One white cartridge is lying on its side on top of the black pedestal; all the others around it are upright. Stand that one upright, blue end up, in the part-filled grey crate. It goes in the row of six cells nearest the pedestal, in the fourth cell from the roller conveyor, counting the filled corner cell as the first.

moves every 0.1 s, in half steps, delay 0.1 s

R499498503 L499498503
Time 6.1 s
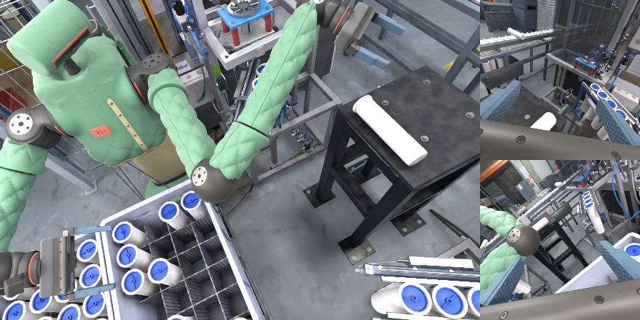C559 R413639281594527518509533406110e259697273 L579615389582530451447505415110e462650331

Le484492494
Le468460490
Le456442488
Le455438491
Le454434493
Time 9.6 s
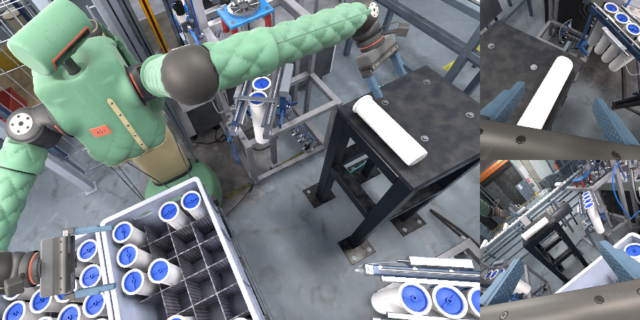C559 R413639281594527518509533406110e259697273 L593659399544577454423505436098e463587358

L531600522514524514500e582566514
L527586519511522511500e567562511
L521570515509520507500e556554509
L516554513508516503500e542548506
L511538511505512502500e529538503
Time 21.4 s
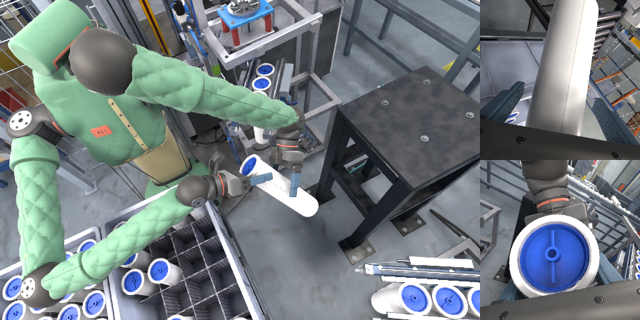C559 R495676344586535537551439440069e336683274 L507693336483562423551439439100e428571356

R472470475507498506500 L508464544
R456458458509498511500 L510450561
R440450445512500519500 L511442567
R428442437516504524500 L513440566
R423448435515508526500 L511450558
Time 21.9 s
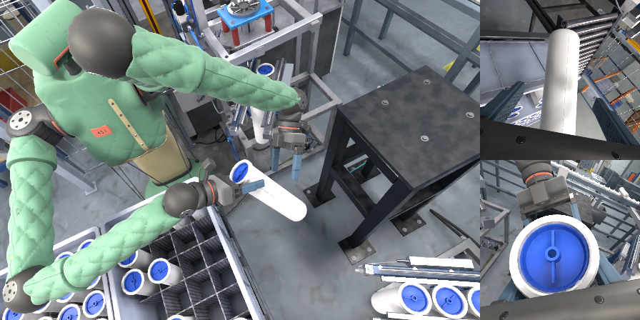C559 R487668335581541541558450436069e328676270 L510684348483561423551439440100e429565362

R418454434513512527500 L508462544
R413460437512518530500 L505474533e514492514
R408466441513524531500 L501484519
R410472445513526531500 L500488511
R415480453512528530500e430452494
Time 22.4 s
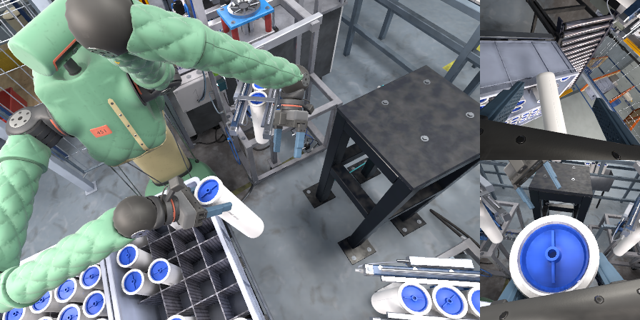C559 R465658318572558538559477422069e309662266 L512675358483562423551439439100e430560369

R424486463509526527500e438454498
R433490469507524523500e448462500
R448494478507520517500
R461496484505518513500
R475496491502512510500
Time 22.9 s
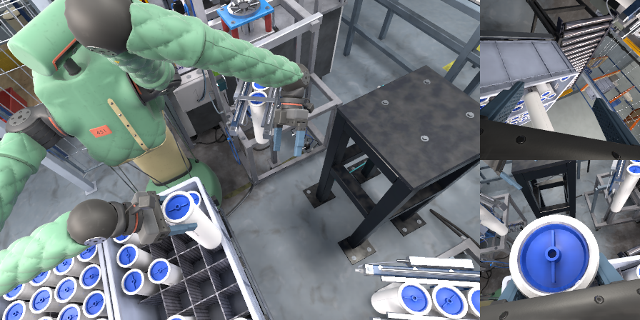C559 R447655308565571528543497410069e293650265 L512675359483562423551439439100e431560369

R486496497
hold
hold
R498494501
R496510502
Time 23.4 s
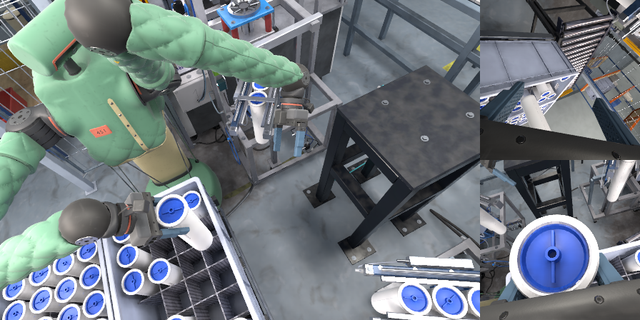C559 R444655307563573526538500407069e291647266 L512675359483562423551439439100e430560369

R496540502
R496572502
R496600500502500499500
R496618500e488574496
R496620500e488568498 Le504510490
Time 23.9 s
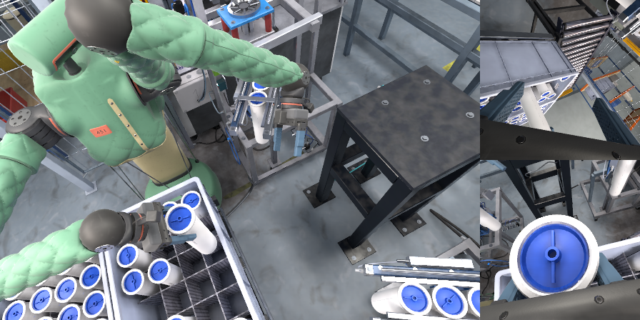C559 R443673307563573526538500407069e289656265 L512675359483562423551439439100e431560369

R494622502e489568500
R495620504e494570502
R497620503e495576504
R498620501e496574506
R496622502e497572508
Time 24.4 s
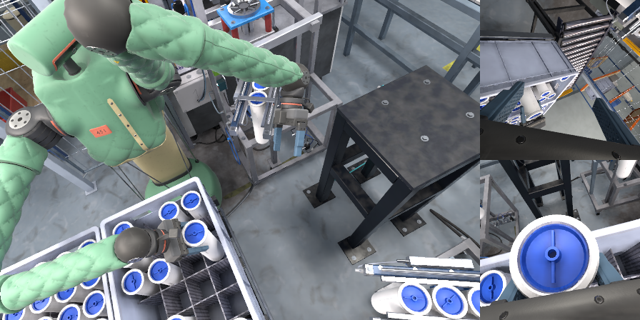C559 R443707307563573526538500407069e286673265 L512675359483562423551439439100e430560369

R496622502e498572510
R496610502e500566511
R497590503e502556510
R499562503e503540507
R498538501e504524505
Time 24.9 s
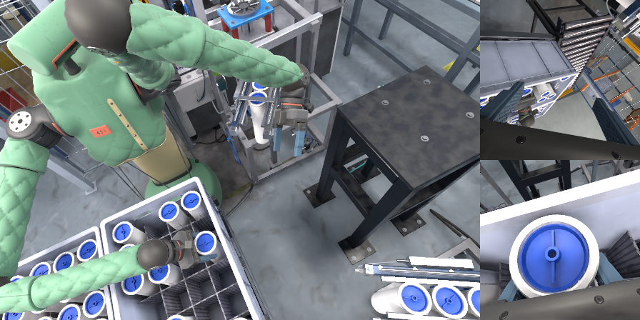C559 R443736307563573526538500407069e285690268 L512675359483562423551439439100e431560369

R498520501
hold
R497500503
hold
hold
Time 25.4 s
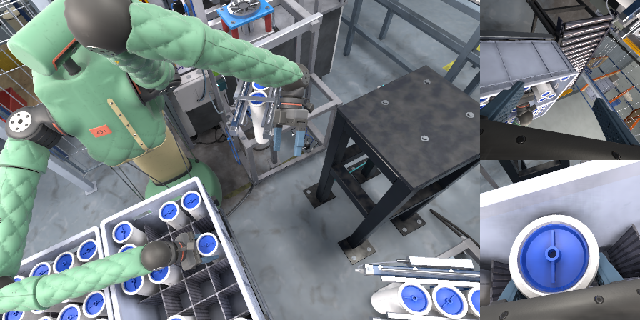C559 R443741307563573526538500407069e285693268 L512675359483562423551439439100e431560369

R498500501500500500533
hold
hold
hold
hold
R499496503
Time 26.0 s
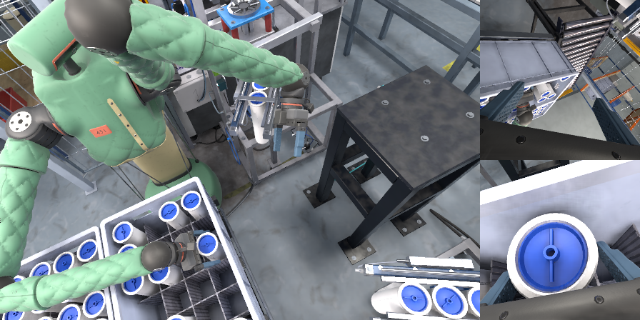C559 R443741306563573526538500407102e285693268 L512675359483562423551439439100e431560369

R499484503
R499460503
R498430501
R496404500
R488390496e496444491
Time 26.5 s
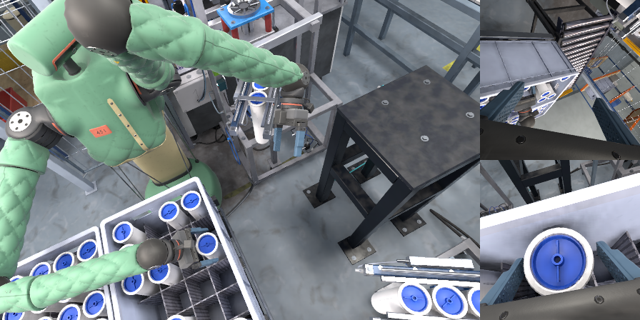C559 R443731306563573526538500407102e285690267 L512675359483562423551439439100e431560369

R480386493e488440492
R470398491
R465412489
R468444490
R482470494
